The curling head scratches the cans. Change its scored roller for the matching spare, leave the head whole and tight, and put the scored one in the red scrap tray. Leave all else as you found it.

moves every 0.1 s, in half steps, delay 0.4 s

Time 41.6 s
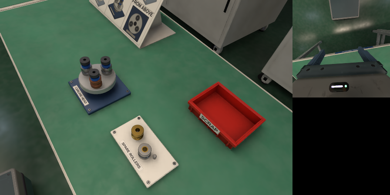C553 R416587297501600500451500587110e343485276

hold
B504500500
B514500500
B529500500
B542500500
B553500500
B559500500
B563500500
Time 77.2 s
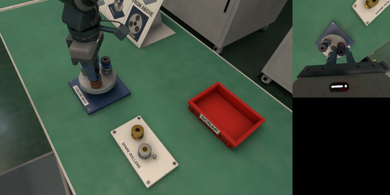C553 R471606351499600500504500400027e426497295

R500500500500430500500
R498500500500432500500
R500500500500452500500
R500500500500478500500
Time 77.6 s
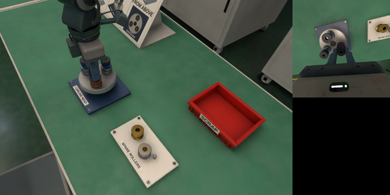C553 R471606351500600500559500419027e429499290

hold
hold
R500500500500500500500
hold
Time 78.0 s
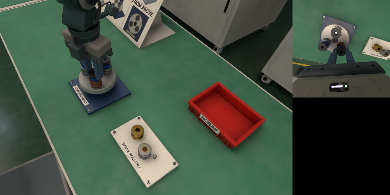C553 R471606351500600499586500449027e434504284

R500498500
Re506506491
R500496500
R500500500
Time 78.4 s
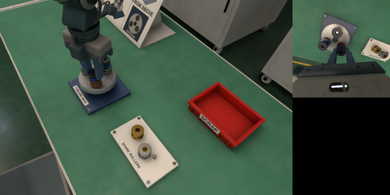C553 R471606351500600499586500450027e434504284

hold
hold
hold
hold
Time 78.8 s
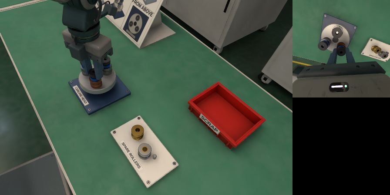C553 R471606351500600499586500450027e435505283

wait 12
R500500500500500500515
hold
hold
hold
hold
hold
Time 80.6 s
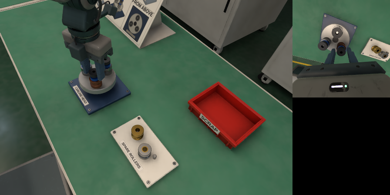C553 R471606351500600499586500450042e435505283

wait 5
R500500500500514500500
R500500500500538500500
R500500500500556500500
R500500500500564500500
R500500500500564500500
R500498500500564500500
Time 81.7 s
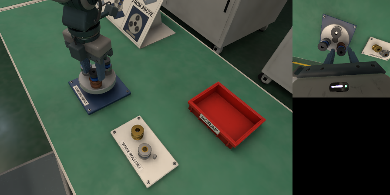C553 R471606351500600500580500440042e434504284

R500498500500564500500
R500500500500564500500
R500500500500562500500
R500500502500562500500
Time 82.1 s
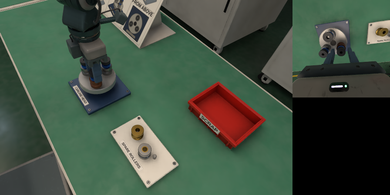C553 R471606351499600500544500410042e431500289

R500500500500564500500
R498500500500564500500
R498500500500564500500
R500500500500562500500
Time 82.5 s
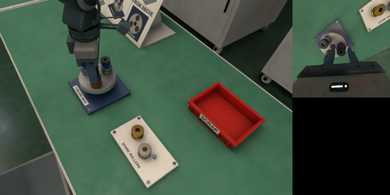C553 R472606351499600500499500400042e427498293

R502500500500562500500
R500498498500564500500
R500500498498564500500
R500500500498562500500
